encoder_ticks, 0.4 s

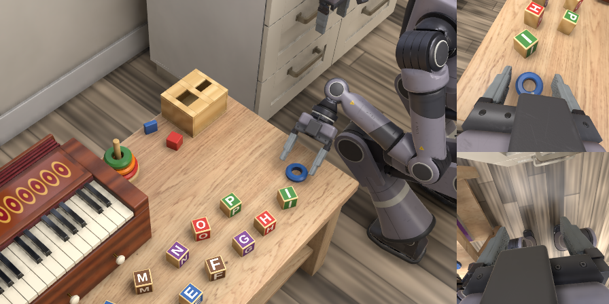R joints 88 4 -94 87 -92 86 -97, 402 30 147, 0 0 -100, 0 -100 0, 94. L joints -28 4 6 133 -48 -104 82, 190 445 48, -10 78 -62, 99 14 1, 74. Torso joints 40. Camera -296 1362 1334, 39 -50 -78, -75 -66 5
3049,2095,976,3040,1002,3021,947,94,1732,2089,2114,3563,1503,864,2979,74,40

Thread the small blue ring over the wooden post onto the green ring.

3048,2095,976,3040,1002,3021,947,94,1728,2085,2119,3538,1511,886,2995,74,40
